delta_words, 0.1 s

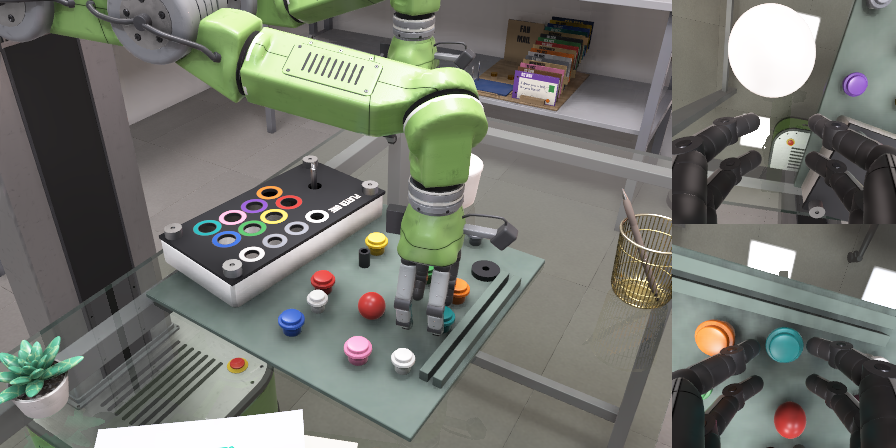R 99 516 597, 0 100 0, -33 0 -94, 38, tips 18 -27 147, 18 27 147, -18 27 147, -18 -27 147. L 105 432 922, 0 100 0, -41 0 -91, 40, tips 19 28 147, 18 -28 147, -18 -28 147, -18 28 147. Base. Camera 551, -1 55 84, 100 2 0

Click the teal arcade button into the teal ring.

R down 1t500501500i500499500m500499500r500501500 L right 0 close 1i500500500m500501500r500500500 B500500500
